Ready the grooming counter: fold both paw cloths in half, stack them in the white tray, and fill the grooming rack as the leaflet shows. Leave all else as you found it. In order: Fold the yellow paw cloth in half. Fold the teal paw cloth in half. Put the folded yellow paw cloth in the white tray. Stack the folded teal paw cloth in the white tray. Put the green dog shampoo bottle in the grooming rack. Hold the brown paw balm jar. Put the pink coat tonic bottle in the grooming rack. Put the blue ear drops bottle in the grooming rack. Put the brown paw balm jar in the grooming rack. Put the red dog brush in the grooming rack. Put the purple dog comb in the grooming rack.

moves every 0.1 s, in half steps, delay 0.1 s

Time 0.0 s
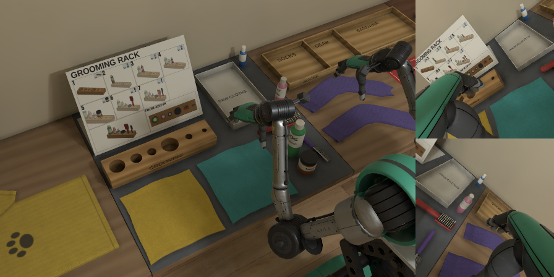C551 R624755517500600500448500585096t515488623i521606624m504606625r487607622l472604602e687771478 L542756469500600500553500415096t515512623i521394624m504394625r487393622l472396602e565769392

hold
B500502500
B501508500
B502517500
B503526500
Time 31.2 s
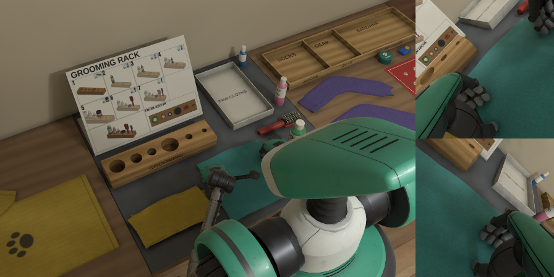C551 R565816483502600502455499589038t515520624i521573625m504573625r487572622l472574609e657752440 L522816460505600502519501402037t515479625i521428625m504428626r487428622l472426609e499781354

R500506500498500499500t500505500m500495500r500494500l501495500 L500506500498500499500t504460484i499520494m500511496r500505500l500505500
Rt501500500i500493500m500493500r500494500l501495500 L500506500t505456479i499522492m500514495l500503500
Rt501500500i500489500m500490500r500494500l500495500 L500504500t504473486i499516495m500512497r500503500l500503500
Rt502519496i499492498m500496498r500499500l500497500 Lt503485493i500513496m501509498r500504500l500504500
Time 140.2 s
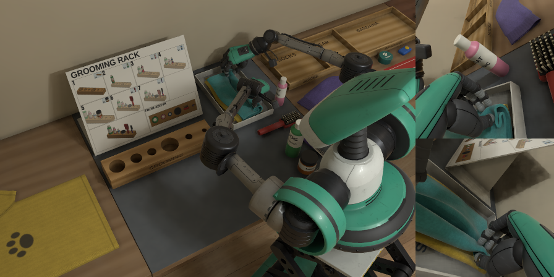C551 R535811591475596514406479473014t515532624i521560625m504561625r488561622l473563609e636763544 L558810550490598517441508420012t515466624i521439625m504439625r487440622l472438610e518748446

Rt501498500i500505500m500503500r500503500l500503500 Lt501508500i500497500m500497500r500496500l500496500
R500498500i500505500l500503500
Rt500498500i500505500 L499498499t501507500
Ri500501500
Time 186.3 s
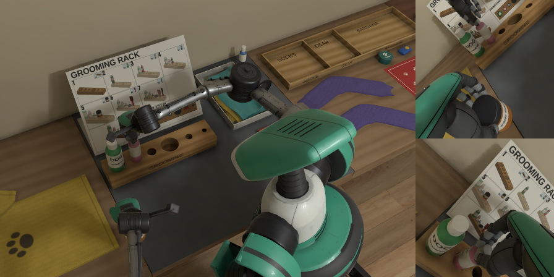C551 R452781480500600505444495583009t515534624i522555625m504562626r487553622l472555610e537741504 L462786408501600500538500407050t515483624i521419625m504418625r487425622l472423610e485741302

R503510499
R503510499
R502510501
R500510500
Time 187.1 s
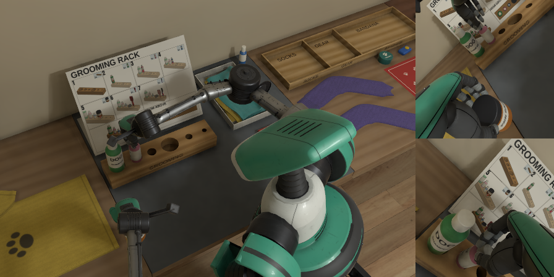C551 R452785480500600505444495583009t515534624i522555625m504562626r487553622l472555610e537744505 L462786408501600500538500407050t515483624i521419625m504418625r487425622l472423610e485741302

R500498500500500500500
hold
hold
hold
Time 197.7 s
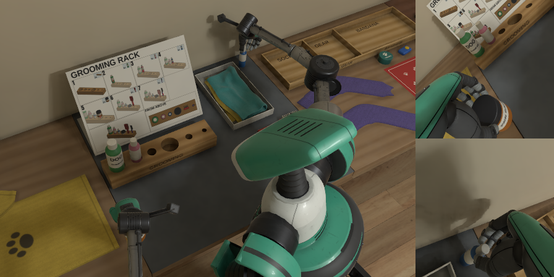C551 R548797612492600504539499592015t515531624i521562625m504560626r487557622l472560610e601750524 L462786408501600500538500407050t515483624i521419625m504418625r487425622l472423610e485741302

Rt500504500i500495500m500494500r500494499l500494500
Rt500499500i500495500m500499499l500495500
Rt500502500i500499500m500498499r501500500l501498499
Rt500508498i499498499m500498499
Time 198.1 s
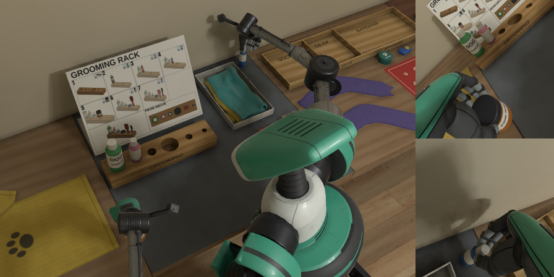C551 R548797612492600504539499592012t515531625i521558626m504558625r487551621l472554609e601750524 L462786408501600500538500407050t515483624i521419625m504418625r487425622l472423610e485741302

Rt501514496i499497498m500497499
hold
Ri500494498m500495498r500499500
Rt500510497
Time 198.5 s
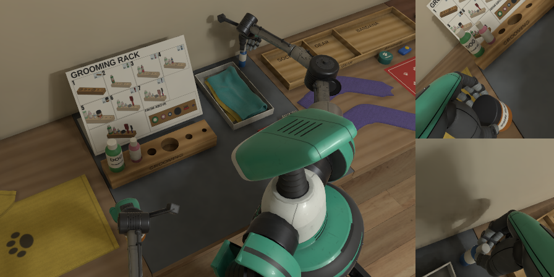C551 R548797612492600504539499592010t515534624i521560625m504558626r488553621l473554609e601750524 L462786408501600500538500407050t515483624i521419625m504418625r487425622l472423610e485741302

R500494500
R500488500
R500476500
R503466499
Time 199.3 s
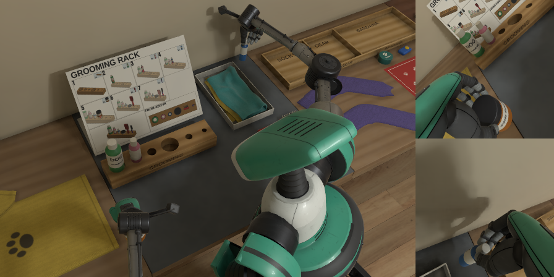C551 R548785610492600504538499592010t515534624i521559625m503558626r488552621l473554609e603748524 L462786408501600500538500407050t515483624i521419625m504418625r487425622l472423610e485741302

R488448448500488500500
R482456437500486500500t500511497i499493498
R478468433499486502500t500513497i499492498m501494498
R476480429497484501500t500514495i499491497
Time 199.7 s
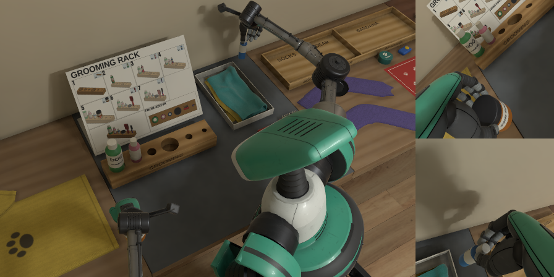C551 R545776598491599504530499595010t515534624i521559626m504558626r488552621l473554609e609747522 L462786408501600500538500407050t515483624i521419625m504418625r487425622l472423610e485741302

R472488427498484499500
R469492425498484499500
R468492426499484502500
R470494427497484501500
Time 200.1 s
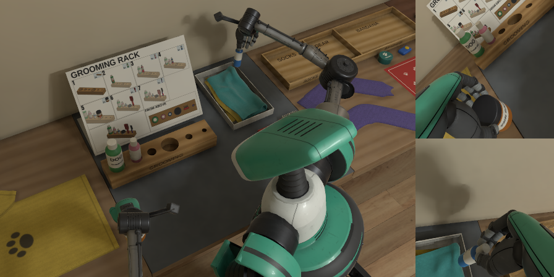C551 R539774583491600503519499598009t514534624i521559625m504558626r488552621l473554609e614747521 L462786408501600500538500407050t515483624i521419625m504418625r487425622l472423610e485741302

R469494429498484499500
R466496430498482499500
R466496430500484500500
R465496431499484502500t501513496i500493497
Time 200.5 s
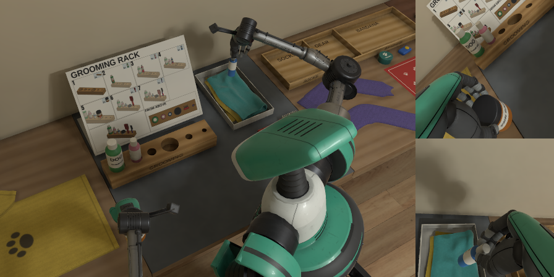C551 R534773570491600502509499600009t514534624i521559625m504558626r488552621l473554609e616747520 L462786408501600500538500407050t515483624i521419625m504418625r487425622l472423610e485741302

R463496430497484501500t501511497i500494498
R460496431498484499500
R458496432498484499500t501510497
R455498432500484500500
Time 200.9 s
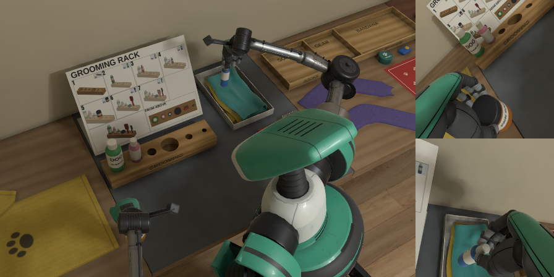C551 R527772556491600501498499600010t515534624i521559625m504558626r488552621l473554609e615747521 L462786408501600500538500407050t515483624i521419625m504418625r487425622l472423610e485741302

R457500433499484502500
R455500435500484500500
R457498436498484499500e470490510 Le500502500
R454498437498484499500
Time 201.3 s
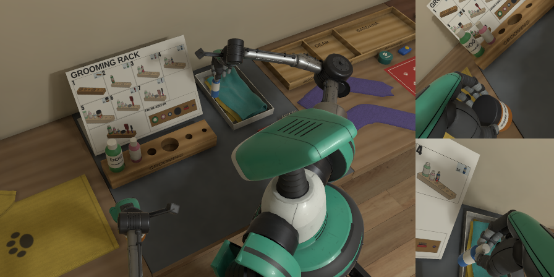C551 R517772541491600499486499599010t515534624i521559625m504558626r488552621l473554609e608746523 L462786408500600500537500407050t515483624i521419625m504418625r487425622l472423610e485741302

R454496437499484502500
R454502437500484500500
R453500438500484500500e459492510
R452500440500484500500
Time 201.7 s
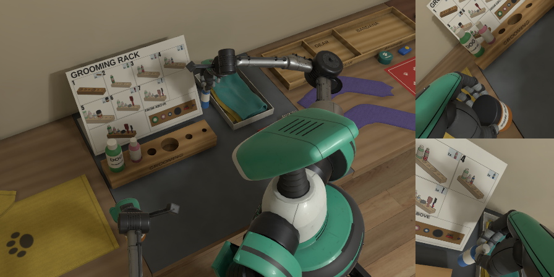C551 R509772529491600499476499597010t515534624i521559625m504558626r488552621l473554609e602745524 L462786408500600500538500407050t515483624i521419625m504418625r487425622l472423610e485741302

R452500440499484502500
R451500439499484502500
R450502441500484500500
R446504443500486500500
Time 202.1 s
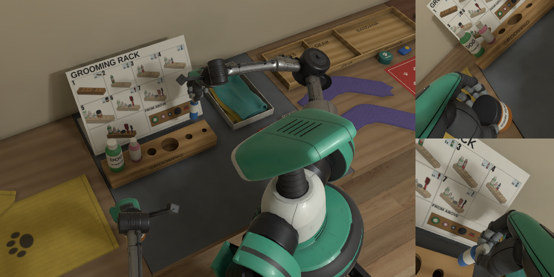C551 R498773515491600497464499593010t515534624i521559625m504557626r488552621l473554609e589744525 L462785408500600500538500407050t515483624i521419625m504418625r487425622l472423610e485742302

R445504445498486499500
R444504447499486502500e438490494
R443504448499486502500 Le500494500
R442504450500488500500e436494489
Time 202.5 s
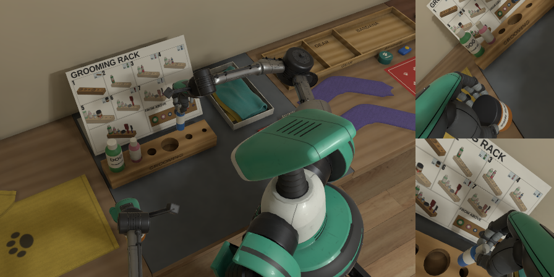C551 R488774505491600496456500590010t515534624i521559625m504557626r488552621l473554609e579743525 L462786408501600500538500407050t515483624i521419625m504418625r487425622l472423610e485742302

R441504452500488500500
R439516453500490500500
R441514459499490502500
R446520462499492502500
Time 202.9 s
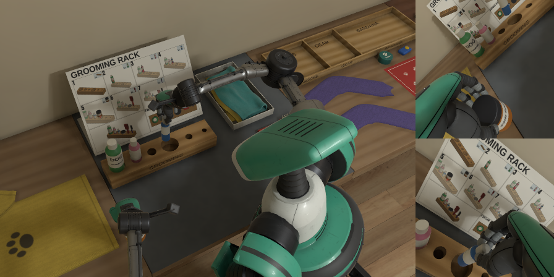C551 R476776495492600495449500586009t515534624i521559625m504557626r488552621l473554609e566743521 L462786408501600500538500407050t515483624i521419625m504418625r487425622l472423610e485742302

R458522469
R468524476e466502486
R476522485
R486516492502498501500
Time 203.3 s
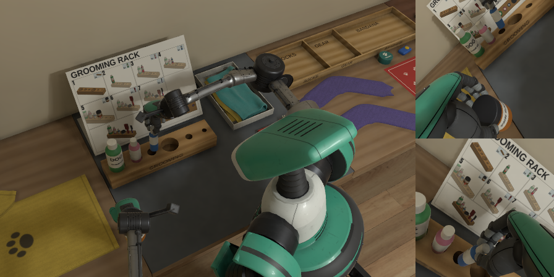C551 R467781489492600495447500585009t515534624i521559625m504557626r488552621l473554609e555744517 L462786408501600500538500407050t515483624i521419625m504418625r487425622l472423610e485742302

R493510496
R499504497
hold
hold
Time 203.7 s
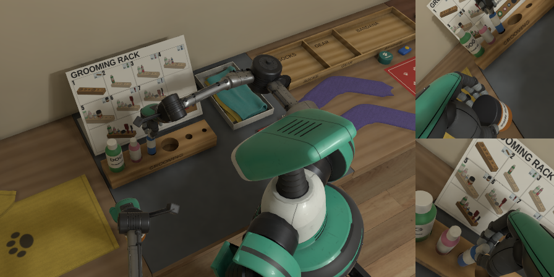C551 R466783488492600495446500584009t515534624i521559625m504557626r488552621l473554609e554744517 L462786408501600500538500407050t515483624i521419625m504418625r487425622l472423610e485742302

hold
hold
hold
R502498501
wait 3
R500500500503500499500
R498500499506500499500
R497502498509500496500
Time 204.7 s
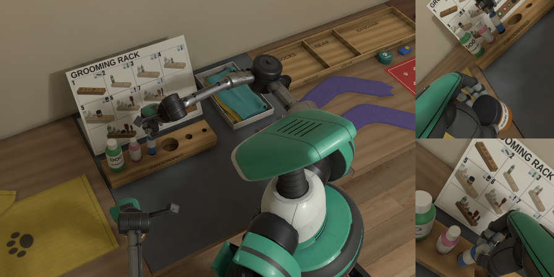C551 R466783488492600496446499584009t515534624i521559625m504557626r488552621l473554609e554744517 L462786408501600500538500407050t515483624i521419625m504418625r487425622l472423610e485742302

R497504498511500497500 Lt500475494r501501500
R498506499
R499504497503500499500
R500504500
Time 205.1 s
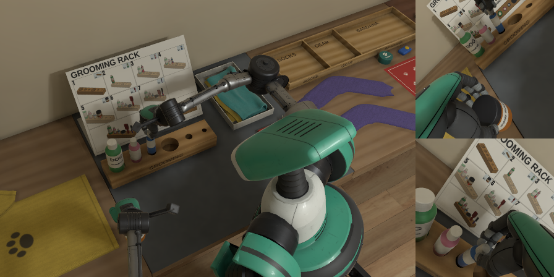C551 R466783488493600502446495584009t515534624i521559625m504557626r488552621l473554609e552744516 L462786408501600500538500407050t515483624i521419625m504418625r487425622l472423610e485742302

R500506500
R500508500
R501510498
R501510498
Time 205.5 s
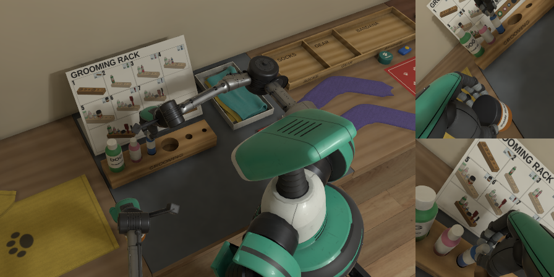C551 R465785488494600502446495584009t515534624i521559625m504557626r488552621l473554609e552745516 L462786408501600500538500407050t515483624i521419625m504418625r488425622l472423610e485742302

R502512501
R502512501
R502512501
R500510500
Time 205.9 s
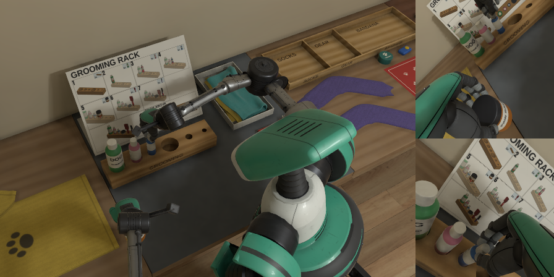C551 R465788488494600502446495584009t515534624i521559625m504557626r488552621l473554609e552746516 L462786408501600500538500407050t515483624i521419625m504418625r488425622l472423610e485742302

R500510500
R500510500
R500512500
R500510500 Lt502475494
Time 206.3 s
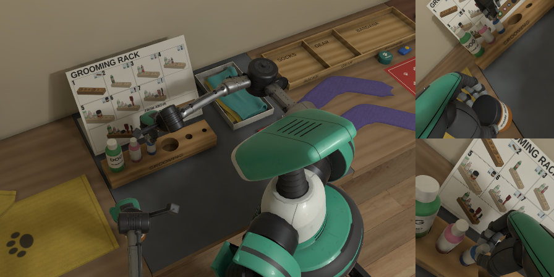C551 R465790488494600502446495584009t515534624i521559625m504557626r488552621l473554609e552747516 L462786408501600500538500407050t515483624i521419625m504418625r488425622l472423610e485742302

R501510498t501509498m500494497
R501510498
R501510498
R500510500
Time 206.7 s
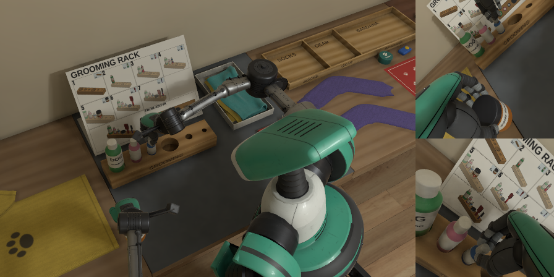C551 R465793488494600502446495584010t515533625i521558625m504557626r488552621l473554609e552748516 L462786408501600500538500407050t515483624i521419625m504418625r488425622l472423610e485742302

R501510498
R503510499
R500498500t501512497i499493498
hold
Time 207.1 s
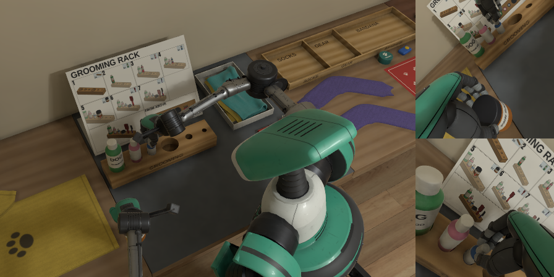C551 R465794488493600502446494584009t515533625i521558625m504557625r488552621l473554609e552749516 L462785408500600500538500407050t515483624i521419625m504418625r488425622l472423610e485742302

R500498500t501513496
hold
hold
hold
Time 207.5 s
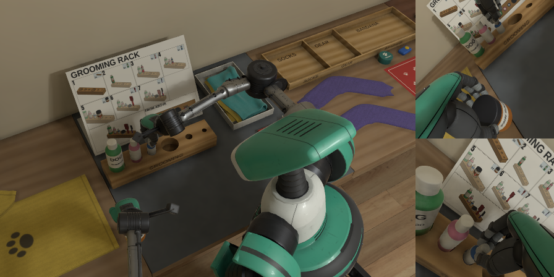C551 R465793488494600502446495584009t515534625i521558626m504557626r488552621l473554609e552749516 L462786408501600500538500407050t515483624i521419625m504418625r488425622l472423610e485742302

Rt500507498i500496499m501497499
Rt500501500i500499500m500499500
Rt500499500i500501500m500501500r500501500l500501500
Rt500499500i500502500m500501500r500502500l500502500
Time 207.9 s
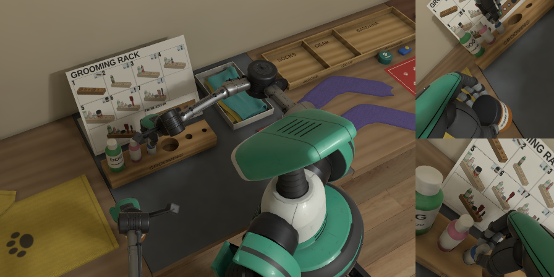C551 R465793488494600502446495584010t515533625i521559626m504557626r488552621l473554609e552749516 L462786408501600500538500407050t515483624i521419625m504418625r488425622l472423610e485742302

Rt500498500i500502500m500502500r500503500l500503500
hold
hold
Rt500500499
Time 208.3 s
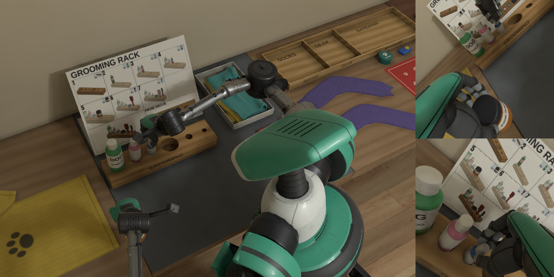C551 R465793488494600502446495584015t515531625i521561626m504559626r488555621l473557609e552749516 L462786408501600500538500407050t515483624i521419625m504418625r488425622l472423610e485742302

Rt500498500i500503500m500504500r500504500l500504500
Rt500496499i500505499m500507499r500509500l500508500
Rt500497500m500506499r500510500l500509500
Rr500508500l500507500
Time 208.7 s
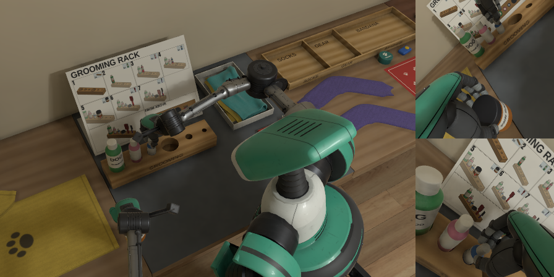C551 R465793488494600502446495584022t515528624i521565625m504565625r488562621l473564609e552749516 L462786408501600500538500407050t515483624i521419625m504418625r488425622l472423610e485742302

Ri500501500
hold
R502496501t500496500i500504500m500504500r500505500l500505500
R502492501t500495500i500505500m500505500r500505500l500506500
R503480499t500496500i500504500l500505500
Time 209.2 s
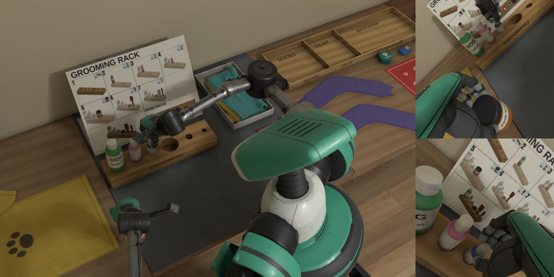C551 R465793488494600502446495584025t515527624i521567625m504567625r488567621l473568609e552749516 L462786408501600500538500407050t515483624i521419625m504418625r488425622l472423610e485742302

R504464500t500497500i500503500m501503500r500503500l500503500
R506452501t500498500l500502500
R505458503m500501500
R502472501
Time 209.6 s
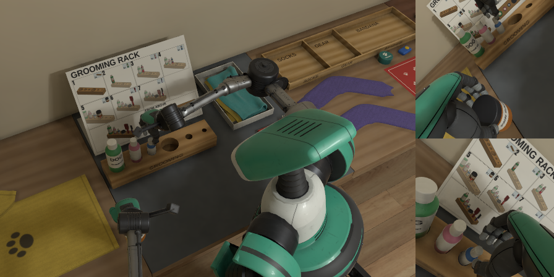C551 R466786488494600502446495584035t515522624i521572625m504572625r488572621l473574609e553746516 L462786408501600500538500407050t515483624i521419625m504418625r488425622l472423610e485742302

R502488501
hold
R500498500 Lt503475494r500501500
hold
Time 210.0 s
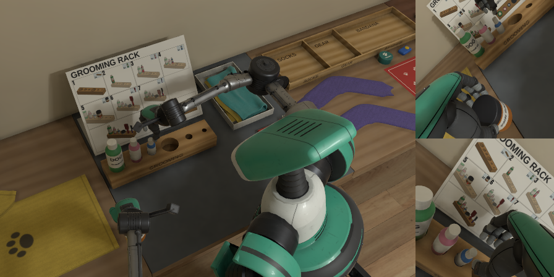C551 R467783489494600502446495584035t515522624i521572625m504572625r488572621l473575609e553745516 L462786408501600500538500407050t515483624i521419625m504418625r488425622l472423610e485742302

R503498499
R510496504500496500500
R516494508499492497500 Lt501475494m501510499r500499500
R525490513499488497500
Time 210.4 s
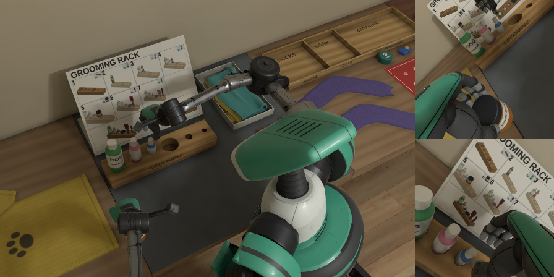C551 R467783489494600502445495583035t515522624i521572625m504572625r488572621l473575609e555745517 L462786408501600500538500407050t516483624i521419625m504418625r487425622l472423610e485742302

R533486515499484497500
R542484519499478494500 Lr500503499
R549484523499474494500e566490522
R554484526499472494500
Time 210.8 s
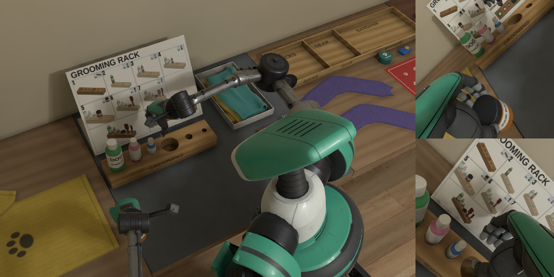C551 R475780493497600501434497575035t515522624i521572625m504572625r488572621l473575609e565744522 L462786408501600500538500407050t516483624i521419625m505418626r487425621l472423610e485742302

R559486527499468494500
R560490525501466494500
R559496522503468495500
R554500519502468497500
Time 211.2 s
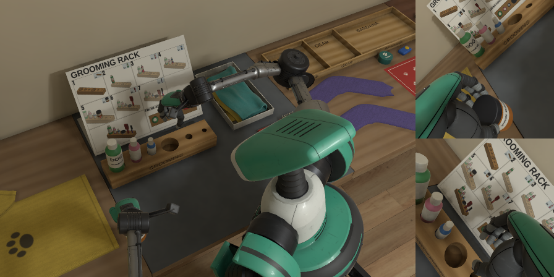C551 R486778498500600501419499559035t515522624i521572625m504572625r488572621l473575609e582745525 L462786408501600500538500407050t516483624i521419625m505418626r487426621l472423610e485742302

R552500518502468497500i500501500m500501500r500501500
R550500519502468497500 Lt500475494r500501500
R550500519504468498500
R549500516504468498500
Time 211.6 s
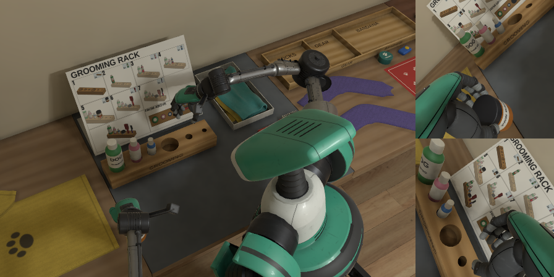C551 R497778502502600504408500539036t515522624i521573625m504573625r488573621l473575609e597746525 L462786408501600500538500407050t516483624i521419625m505418626r487426621l472423610e485742302

R550502514504468498500
R549500516504468498500
R547500515504468500500t500499500l500501500
R547500515504466500500
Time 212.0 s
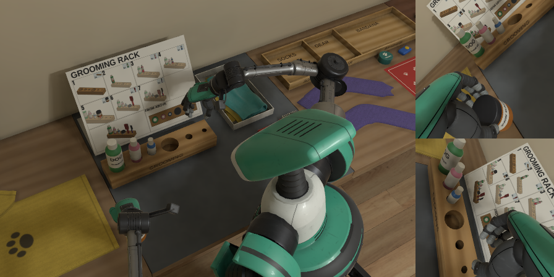C551 R506778506502600508401500517036t515522624i521573625m504573625r488573621l473575609e611747522 L462786408501600500538500407050t516483624i521419625m505418626r487426621l472423610e485742302

R548502513504466500500
R550500514506466499500
R548502513506468499500
R548502513504468500500
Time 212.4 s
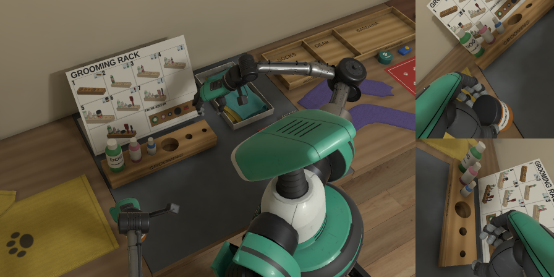C551 R516779509499599512400500493037t515521624i521573625m504573625r488573621l473575609e624747516 L462786408501600500538500407050t516483624i521419625m505418626r487426621l472423610e485742302

R548502513504468500500
R550502514504468500500
R550502514506468501500
R551504517505468503500
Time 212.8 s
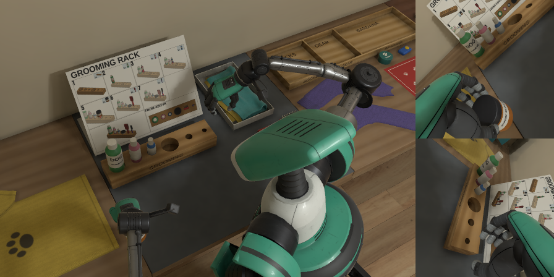C551 R526779512495599514404500471037t515521624i521573625m504573625r488573621l473575609e633748510 L462786408501600500538500407050t516483624i521419625m505418626r487426621l472423610e485742302

R549504516505468503500e535512470
R547504515505466503500
R547504512507466504500 Lt499475494m500510498r501501500
R547506512507468504500
